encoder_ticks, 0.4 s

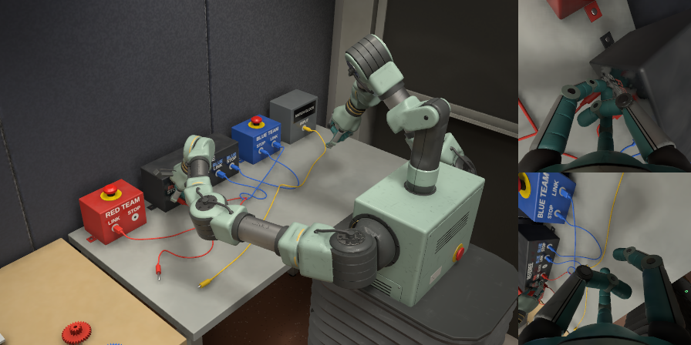R joints 143 -14 139 122 79 49 -112, 504 -336 170, 50 0 -87, -87 0 -50, 33, tips 0 28 102, 20 11 146, -19 12 147. L joints 82 14 -75 58 82 -89 -109, 748 115 57, 50 1 -87, 87 1 50, 10, tips 0 -28 102, 7 -1 145, -4 2 142. Torso joints 276. Base. Camera -412 988 1027, 58 -62 -53, -73 -68 1
3674,1885,3630,3435,2945,2610,779,33,0,28,102,20,11,146,-19,12,147,2981,2205,1199,2703,2975,1033,803,10,0,-28,102,7,-1,145,-4,2,142,276,0,0,2048

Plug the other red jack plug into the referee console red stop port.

3673,1885,3630,3434,2944,2610,780,33,0,28,102,19,11,145,-19,12,146,2982,2193,1202,2674,2974,1043,783,0,0,-28,101,-2,0,140,2,1,139,276,0,0,2048
